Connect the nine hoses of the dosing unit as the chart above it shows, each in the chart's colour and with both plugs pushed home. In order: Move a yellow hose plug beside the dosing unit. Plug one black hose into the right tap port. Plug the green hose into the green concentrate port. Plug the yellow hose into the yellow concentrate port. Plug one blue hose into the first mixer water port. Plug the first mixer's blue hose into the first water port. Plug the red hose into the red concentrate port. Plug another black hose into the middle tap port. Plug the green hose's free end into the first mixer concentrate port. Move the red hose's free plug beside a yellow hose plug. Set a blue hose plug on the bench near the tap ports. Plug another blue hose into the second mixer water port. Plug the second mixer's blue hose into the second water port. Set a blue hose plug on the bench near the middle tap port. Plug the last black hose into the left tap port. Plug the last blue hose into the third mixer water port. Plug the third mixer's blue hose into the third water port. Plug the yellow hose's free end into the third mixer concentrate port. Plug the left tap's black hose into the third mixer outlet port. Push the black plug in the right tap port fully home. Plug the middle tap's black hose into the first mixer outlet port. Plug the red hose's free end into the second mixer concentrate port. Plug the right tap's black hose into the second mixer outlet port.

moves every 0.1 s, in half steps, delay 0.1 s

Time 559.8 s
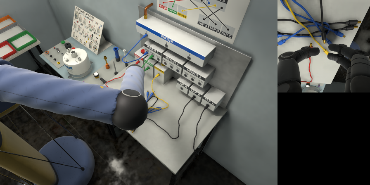C553 R478773424493600506442501419022t500477659i515522660m485522660e486625330

R498502494500464500500
R496502494498464498500
R494504494498464498500
R494504494500464500500
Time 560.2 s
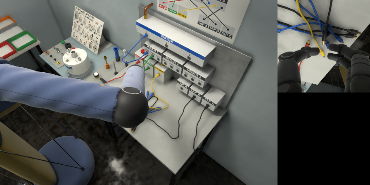C553 R478774423492600504466500406022t500477659i515522660m485522660e486625332

R496506492500464500500
R496506492500462500500e502496514
R494508492500464500500
R494506494500468500500
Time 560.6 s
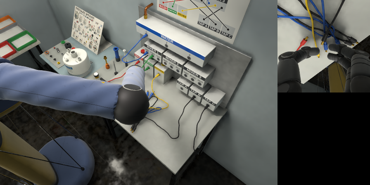C553 R477776421491600501492500400022t500477659i515522660m485522660e487624334

R496506496500474498500
R498500496500480498500
R498500496500486500500
hold
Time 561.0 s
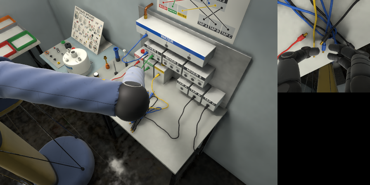C553 R477777420491600499513501401022t500477659i515522660m485522660e487623336

hold
hold
Rt500502500i500498500m500498500
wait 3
R496502500498502500500
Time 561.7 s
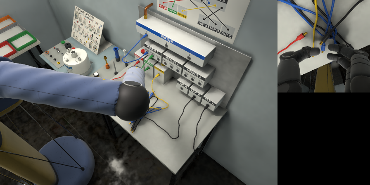C553 R477778420491600499515501401019t500479659i515520660m485520660e487623336

R494508500
R494516502496504498500
R494520502494506498500
R492522502494508498500
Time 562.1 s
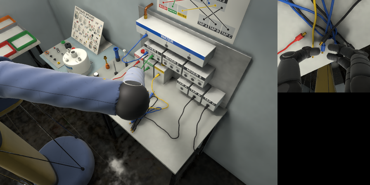C553 R477780420491600498514499401019t500479659i515520660m485520660e487625338

R494520502494508498500e503512526
R496516500496506498500
R496510500496504500500
hold
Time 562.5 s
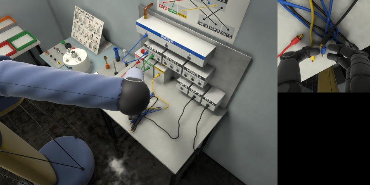C553 R476785420492599494508495400019t500479659i515520660m485520660e488627344

hold
hold
R498500500
R498504500
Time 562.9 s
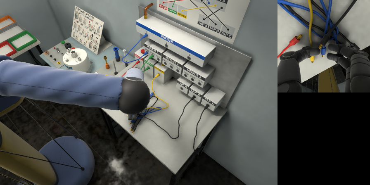C553 R476785420491599493507494400019t500479659i515520660m485520660e488628345

R498506498
R500506498502500498500
R500506500
R500506500
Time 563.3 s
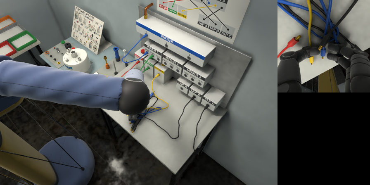C553 R476787420492599494507494400019t500479659i515520660m485520660e487629345

R498506500
R498496500
hold
hold
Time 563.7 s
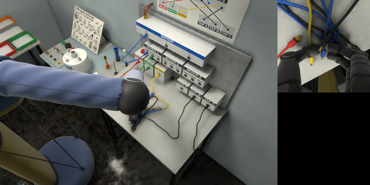C553 R476788420492599494508494400018t500479659i515519660m485520660e487630345

hold
Ri500501501
hold
hold
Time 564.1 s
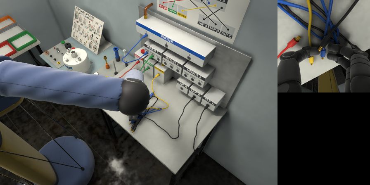C553 R476788420492599494507494400018t500479659i515520660m485520660e487629344

Rt500499500
Rt500504500i500496501m500496500
Rt500505500i500495500m500495500
Ri500495500m500495500
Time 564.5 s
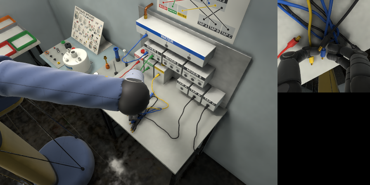C553 R476788420492599494507494400015t500480659i515518660m485518660e487629344

Rt500504500i500494500m500495500
Rt500503500i500495500m500495500
Rt500498500i500495500m500499500
Ri500495500m500500499
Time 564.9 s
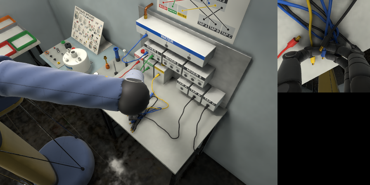C553 R476788420492599494507494400007t500484659i515512660m485515661e487629344

Rt500502498i500499499m500497498
Rt500505498i500499498m500496498
hold
hold
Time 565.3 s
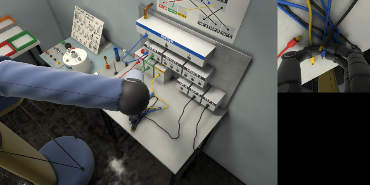C553 R476788420492599494507494400007t500483659i515511660m485514660e487629344

hold
hold
hold
hold
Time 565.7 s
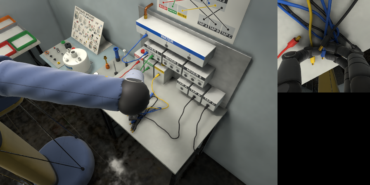C553 R476788420492599494507494400007t500483659i515511660m485514660e487629344

R496496500
R494496498
R494494498500502500500
R492490498
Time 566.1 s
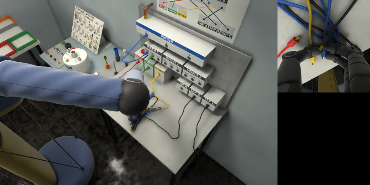C553 R476787420492599494507494400007t500483659i515511660m485514661e487629344

R490490500
R490490502
R490490502500502500500
R490492500
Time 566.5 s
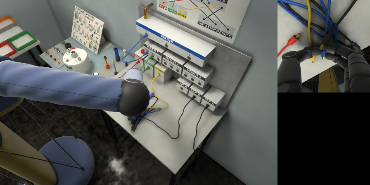C553 R475786420492599494506494400007t500483659i515511660m485514661e487629343

R488492500500502500500
R488492500500502500500
R490494500500502500500
R492496500
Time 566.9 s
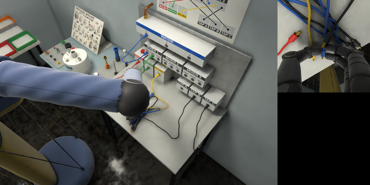C553 R473785419492599494505495400007t500483659i515511660m485514661e487628343

hold
hold
hold
hold
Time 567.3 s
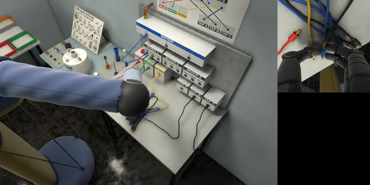C553 R472785419492599494504495400007t500483659i515511660m485514661e487629343

hold
hold
hold
R492494500500502500500
R484492502500504500500
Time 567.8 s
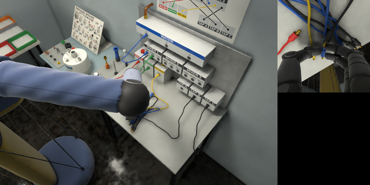C553 R472785419491599494504495400007t500483659i515511660m485514661e487629343

R476488504500504500500
R472486509500506498500
R470486513500508498500
R470490519500508500500
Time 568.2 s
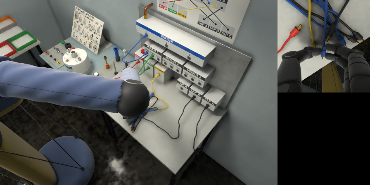C553 R468783421492600495500495400007t500483659i515511660m485514661e487629342

R474494523500508500500
R476496524500508500500
R476498524500508500500
R476498524500508500500
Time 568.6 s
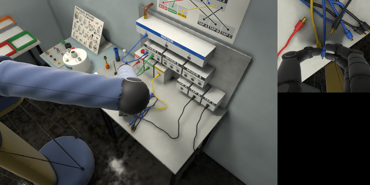C553 R463782425491600495494495400007t500483659i515511660m485514661e487630345

R474498525500508500500e502506522
R474498525500508500500
R476500524500508500500
R478500524502508500500
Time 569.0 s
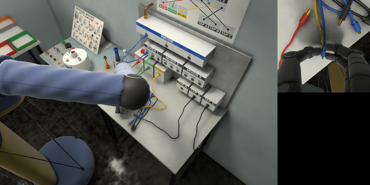C553 R458782431491600496488495401007t500483659i515511660m485514661e488631351

R478504524502508500500
R480508524502508500500
R482512524502506500500
R484514522502506500500
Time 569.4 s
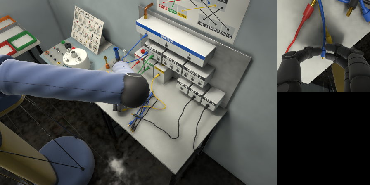C553 R454784436491600497483496402007t500483659i515511660m485514661e488634354

R488514516
R494512506
hold
R498500500
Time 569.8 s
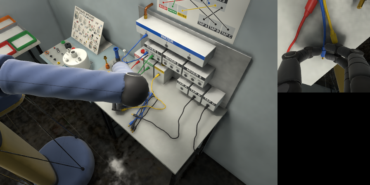C553 R452788439490600498481496402007t500483659i515511660m485514661e487637358

R498498500
hold
hold
R498494504
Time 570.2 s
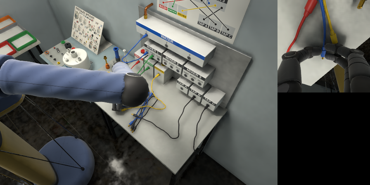C553 R453788439491600498481496402007t500483659i515511660m485514661e487638357

R498492506500502500500
R498492512498504500500
R498494518498504500500
R498496522498504500500
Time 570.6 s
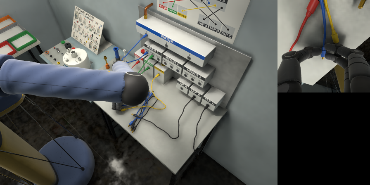C553 R453787440490600498479496402007t500483659i515511660m485514661e487637359

R498496522500506500500e498500522
R498498516
R500502508500502498500
hold
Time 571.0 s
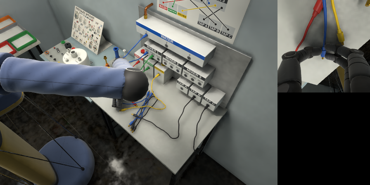C553 R453787444490599497476495403007t500483659i515511660m485514661e487637363

hold
hold
hold
hold
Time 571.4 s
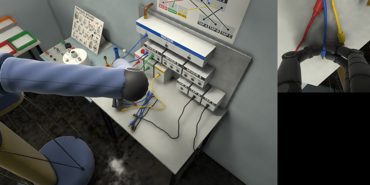C553 R453787444491600497476495403007t500483659i515511660m485514661e487638363

Rt500503499i500499500m500497499
Rt500501500m500499500
Rt500499500i500501500m500501500
Rt500497500i500502500m500502500
Rt500496500i500504500m500504500
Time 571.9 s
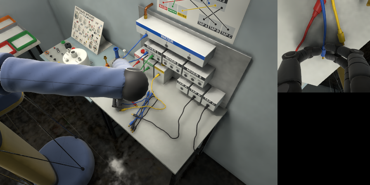C553 R453787444491600497476495403007t500483659i515512660m485514661e487638363

Rt500495500i500507500m500505500
Rt500497499i500506500
Rt500499499m500502499
hold
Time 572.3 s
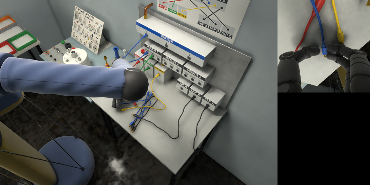C553 R453787444491600497476495403018t500478659i515518660m485519661e487638363

Ri500501500
hold
hold
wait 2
R498498500498500500500
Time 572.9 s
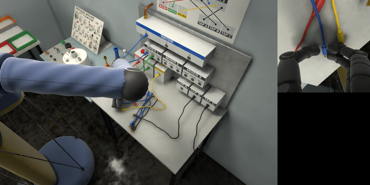C553 R453787444491600497476495403018t500479658i515519660m485519660e487638363

R502498498498496502500
R506498498496494502500
R508500496496494502500
R504504498
